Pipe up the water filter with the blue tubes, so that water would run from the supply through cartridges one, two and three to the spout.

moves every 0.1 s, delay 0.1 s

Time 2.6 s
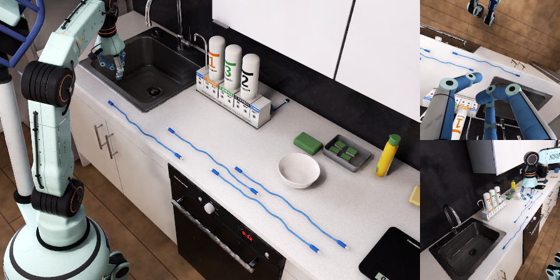C545 R419711541500600500443500582028t500475647i486492618m479512647e398661457

R500520500t500503498e501521500
R500520500t500504497e501520500
R500520500t500504497e501520499
R500519500t500503497e501520499
R500520500t500503497e501521500
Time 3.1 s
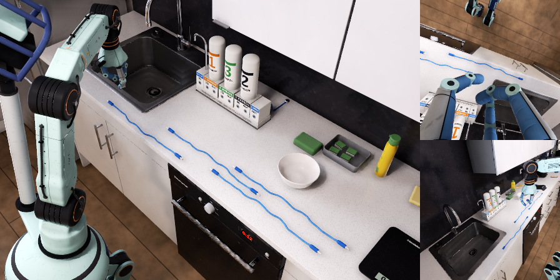C545 R419722541500600500443500582025t500480643i486492618m479512647e399672457

R500516500e502521500
R500509500t500502498e501515500
Rt500501499
hold
hold
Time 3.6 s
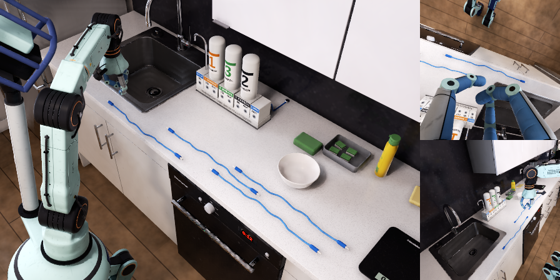C545 R419727541500600500443500582022t500483640i486492618m479512647e399679457

hold
hold
R504503501501502501500
R509506502501504503500
R514510503502507505500
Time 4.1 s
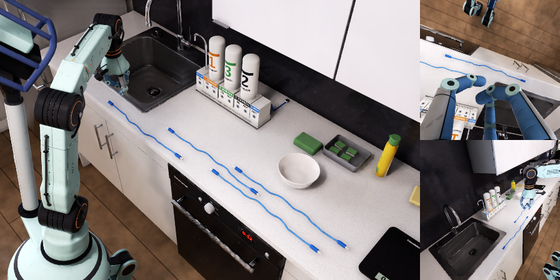C545 R420729541498600501445498584022t500483640i486492618m479512647e400679457

R518512503502509506500
R521514503503510507500
R524515504503511508500
R525517504503512508500
R524518504503512508500
